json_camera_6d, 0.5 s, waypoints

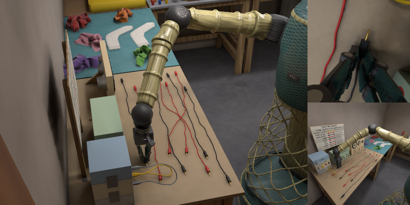R -41 231 1658, 2 80 60, -98 15 -16, 13. Base. Camera 1193, -3 -81 -59
{"arm": {"position": [-0.041, 0.231, 1.658], "rotation": [0.213, 0.578, -0.787, -0.977, 0.146, -0.157], "gripper": 0.013}, "base": [0.000, 0.000, 0.000]}

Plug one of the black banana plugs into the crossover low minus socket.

{"arm": {"position": [-0.020, 0.199, 1.654], "rotation": [-0.174, 0.592, -0.787, -0.984, -0.085, 0.154], "gripper": 0.000}, "base": [0.000, 0.000, 0.000]}
